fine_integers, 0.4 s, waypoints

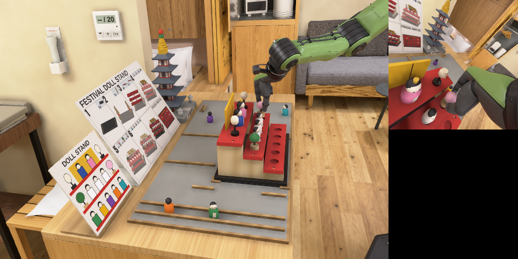R 414 -581 150, -1 -3 -100, -62 -78 3, 13, tips 15 26 125, 15 64 126, 6 43 68, -10 41 61. Base. Camera 1338 -69 592, -67 -59 -45, -63 77 -7
41365,-58051,15028,29351,-10221,1,1304,1510,2560,12455,1515,6400,12615,633,4329,6822,-971,4122,6072,0,0,0

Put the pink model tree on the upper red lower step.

41210,-58178,14628,29369,-10174,81,0,1605,3243,12293,1593,5729,12499,623,4335,6821,-969,4124,6063,-19,0,0
